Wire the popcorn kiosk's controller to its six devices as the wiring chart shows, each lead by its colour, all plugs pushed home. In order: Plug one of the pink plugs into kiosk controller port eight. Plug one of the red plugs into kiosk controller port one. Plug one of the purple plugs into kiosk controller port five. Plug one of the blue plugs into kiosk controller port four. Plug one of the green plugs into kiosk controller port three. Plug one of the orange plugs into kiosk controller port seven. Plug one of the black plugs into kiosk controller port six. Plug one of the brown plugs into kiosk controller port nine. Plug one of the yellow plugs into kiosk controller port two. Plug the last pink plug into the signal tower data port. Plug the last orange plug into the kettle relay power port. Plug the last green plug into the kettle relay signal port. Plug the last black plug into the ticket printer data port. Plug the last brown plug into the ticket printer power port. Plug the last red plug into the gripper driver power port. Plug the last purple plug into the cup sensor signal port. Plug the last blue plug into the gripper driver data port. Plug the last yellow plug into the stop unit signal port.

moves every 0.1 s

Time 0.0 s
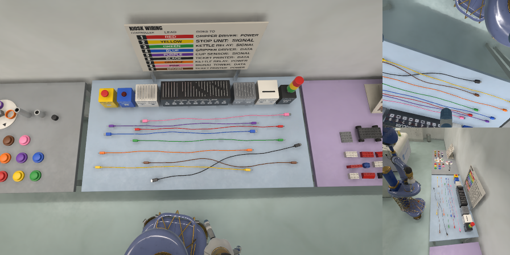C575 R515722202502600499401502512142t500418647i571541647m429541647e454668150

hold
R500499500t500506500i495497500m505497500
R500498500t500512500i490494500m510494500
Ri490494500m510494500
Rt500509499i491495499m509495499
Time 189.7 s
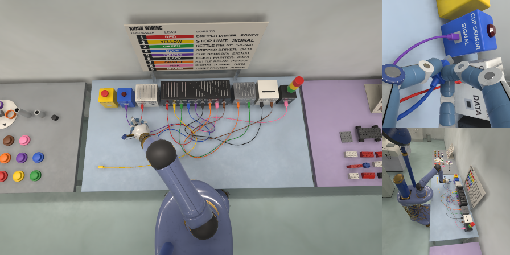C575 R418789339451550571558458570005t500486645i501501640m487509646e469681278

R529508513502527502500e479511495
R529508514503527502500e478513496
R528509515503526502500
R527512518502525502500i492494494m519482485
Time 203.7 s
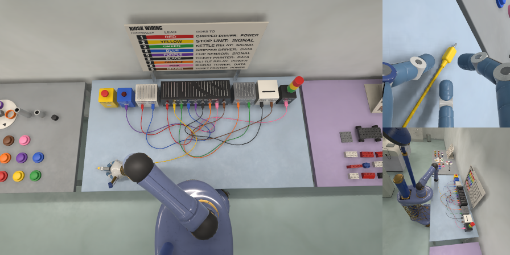C575 R381803275419559503474460588031t500476647i521512647m480512646e451687268

R485506506499494500500t500502500i498499500m501499500
R472513511499489500500t500503499i495497498m504498499
R474516509500491500500t500501500i499499500m501500500
R485513503
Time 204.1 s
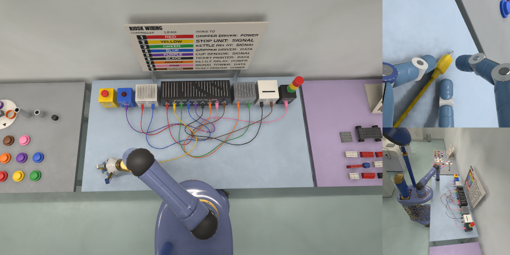C575 R372808278420559494465460585026t500479646i518510646m482510646e451694273

R493507499
Rt500499502i498499500m500498501
Rt500504502i493496500m504495501
Rt500501502i497498500m501497501
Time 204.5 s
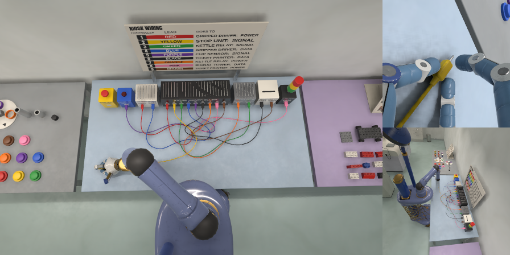C575 R371809278419559494464460584020t500484645i517510647m485511646e450696273

Rt500502499i491495496m505494497
Rt500507497i486492492m511491493
R500500500t500510495i483490490m515489491
R500495500i488493493
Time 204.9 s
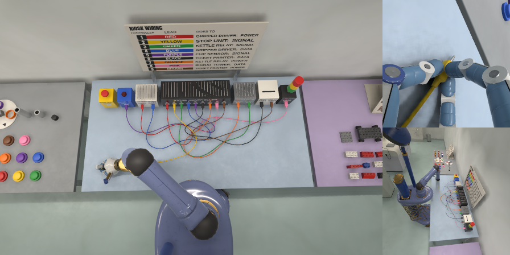C575 R371809278419559494464460584006t500488644i506503642m489509645e450696273

R500488500t500507497i495497498m510491494
R500485501t500505498i499500500m507492496
R500490501
R500496500t500506497
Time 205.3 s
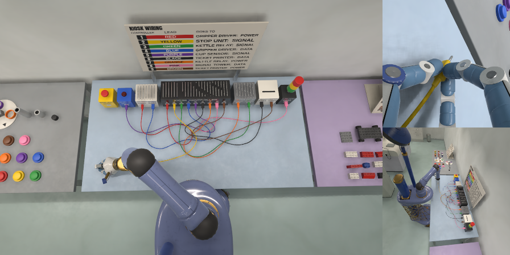C575 R371805278420559494464460584005t500487645i504502641m489509645e452692272

hold
hold
R501484502500505500500t500508496i497498499m509491494e500485488
R503470506501511501500t500510495i495497497m512489492
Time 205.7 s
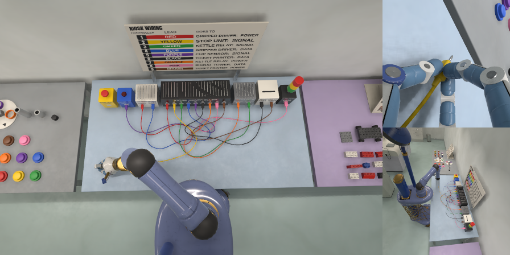C575 R371802279419559496467460586005t500487645i504502642m489509645e452690271

R503470516501518502500t500511494i493496495m514488490
R503478529501524502500t500513492i491495493m516486488
R503485536501527502500t500515491i489494492m518485486
R502488536502527503500t500516491i489493492
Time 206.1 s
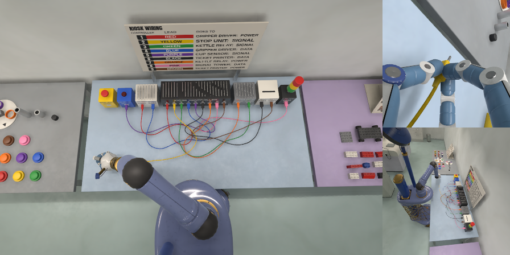C575 R372792288420557518491459591004t500488644i504502641m489509645e451681262

R501490537502527503500m519484485
R501493539502527502500e482503477
R502496539502527502500
R502498539502528502500
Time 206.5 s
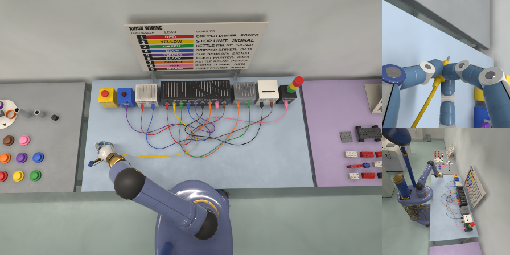C575 R373789308433553552532458585003t500488644i503501641m489509645e445682254

R502500539503528502500
R502503538503528502500i491494493m518483485
R501505538503528502500
R501507538503528502500
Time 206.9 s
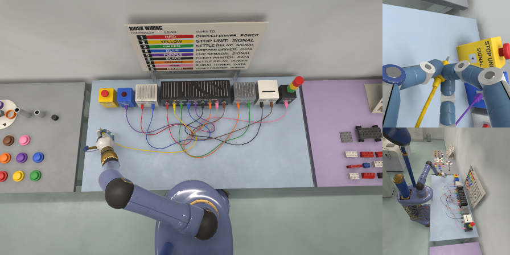C575 R375790326458550576564457564003t500488644i502501640m490508645e435691247

R500508538503527501500
R499510537503526501500
R499515538503524501500
R500518539502521501500t499516491i492495494m517482485
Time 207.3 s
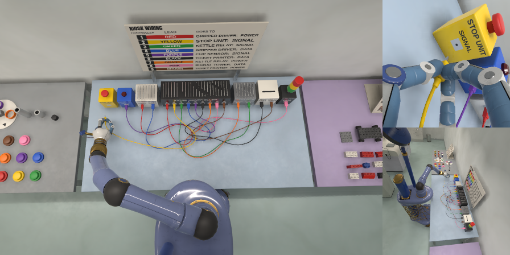C575 R376794344489546588584457533002t500488644i502500640m490508645e429710250

R501516534501512501500
R501512526
R501506515
R500502505
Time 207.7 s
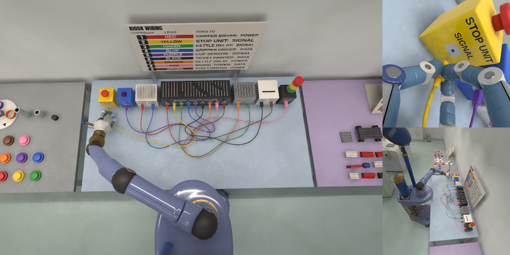C575 R377799355498546589587457524002t500488644i502500640m490508645e430723259

R500500501501500500500t499514492i496497497m514482488
Rt499511494i500499500m510484491
Rt499511494
Rt499511494
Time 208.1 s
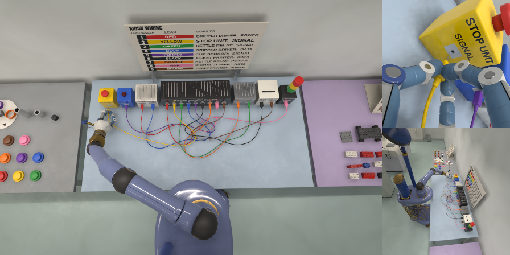C575 R377799355498545589587457523003t500488644i503500640m489508645e430724259

R500500500504501501500t499512494
R500501500508501501500
R499501502507501500500
R500500505t499512493i500501500
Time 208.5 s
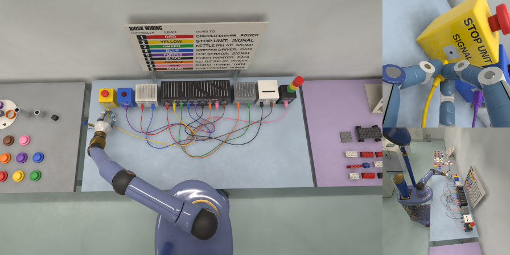C575 R376799355499538593588456519003t500487645i503500641m489508645e429728257

R501500507501500500500
R500499507
R500499506
R500500507
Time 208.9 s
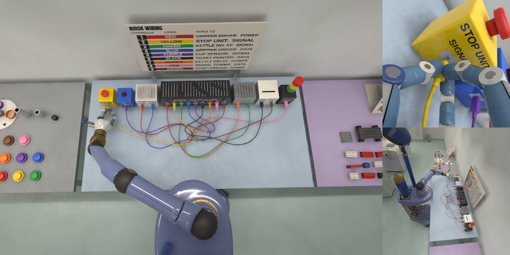C575 R376799358499537593588456519004t500488644i503501641m489508645e430730259

R500500505t499513493i501500501m510484490
Rt499514492i498498499m513482488
Rt499516490i496497497m515481486
Rt499518489i493495495m517480484
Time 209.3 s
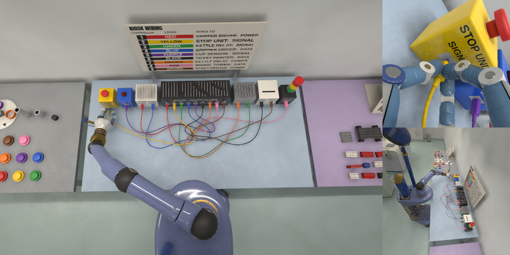C575 R376799359499537593588456519003t500488644i503501641m489508645e431731260

Rt499519488i493495495m519479483
R500500504t499520487i492495494m520478481
R500501507t499520487
R500501510t499520487
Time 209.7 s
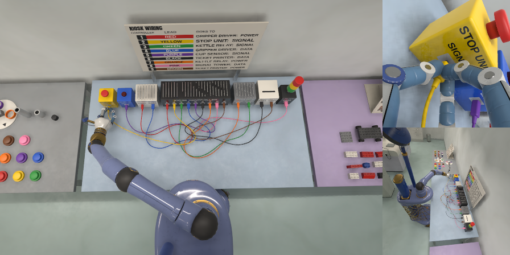C575 R376799360499537593588456519002t500488644i502500640m489508645e431732260

R500501513t499519488m520478482
R501501513t499519488i493495495
Rt499519488
Rt500517491i486492489m524485483
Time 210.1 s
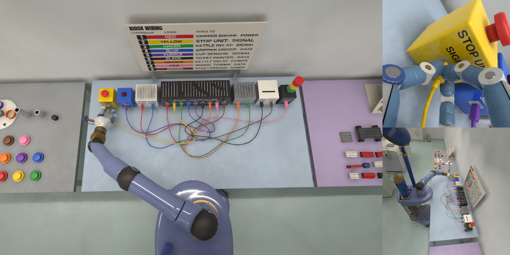C575 R376799362499537593588456519002t500489643i502501640m489508644e432734261

hold
Rt500514492i488493491m520486486
R501501505t500506497i495497496m509493495
R501501502t500499500i501500500m500499500
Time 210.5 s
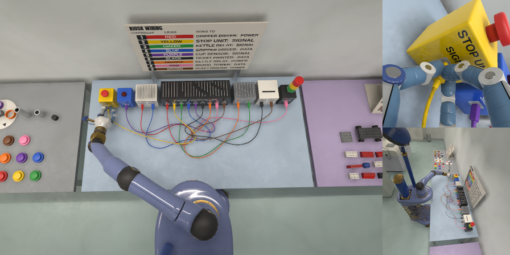C575 R376799362499537593588456519002t500489644i502501640m489509645e432733261

R501501502t500499500m499500500
R501501502t500498500i502501500m498500500
R501501501
R501500499
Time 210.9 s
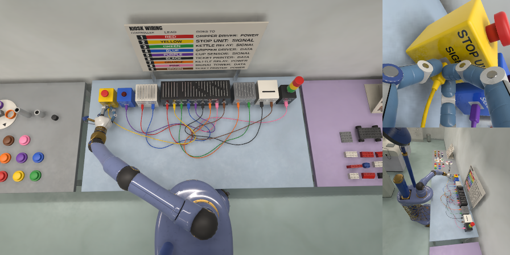C575 R376799362499537593588456519007t500486644i504502640m488510645e432733261

R501493494m499499500
R501486488t500499500i501501501
R502477483499500500500t500494500i509505503m495502500
R504471479498500499500t500495502i510506505m497501501e496458484
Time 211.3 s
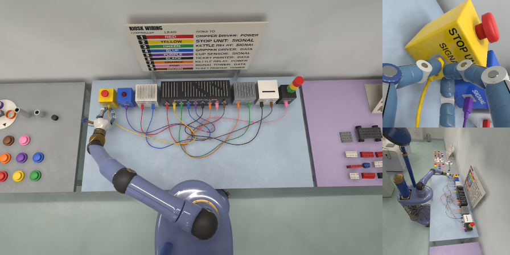C575 R377794357498537593588456519010t500484644i506503641m486510645e430724258

R508464475496501499500t500490502i515509505m492503501e500449481
R512458473494501498500t500487502i517510504m488505501
R514455472493501498500t500482501i519511502m485508501
R514455472493501499500t500481501i519511502m483509501
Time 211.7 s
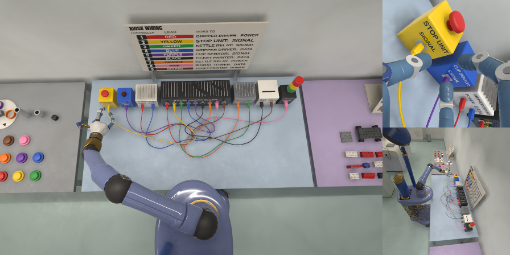C575 R381777346499544590587456523042t500469646i524514646m475515646e433700250

R514456471493502499500t500481500i518511500m483510500
R514457472493502499500t500481500i517510500m483510500
R510470481i514508500m486508500
R505487492498501500500t500492500
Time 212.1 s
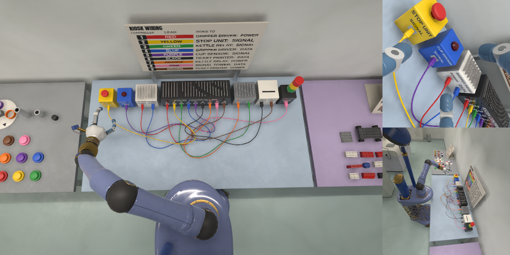C575 R387761335500551586587457525088t500447647i544525647m456526647e442681245

R500498499
hold
hold
hold
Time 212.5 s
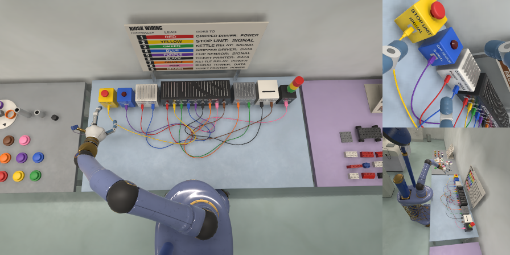C575 R387761335500552586587457525096t500444647i548528647m452528647e442681245

hold
hold
hold
hold
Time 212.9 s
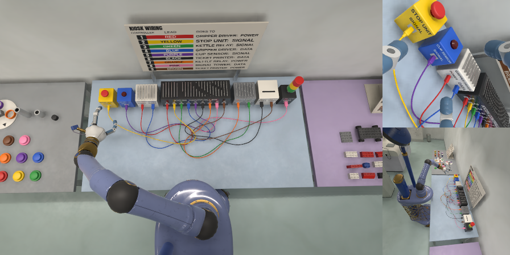C575 R387761335501552586587457525096t500444647i548528647m452528647e442681245

hold
hold
hold
hold
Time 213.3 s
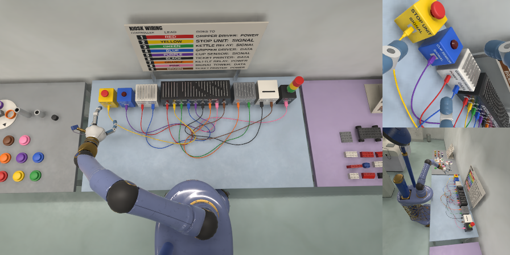C575 R387761335501552586587457525096t500444647i548528647m452528647e442681245

done
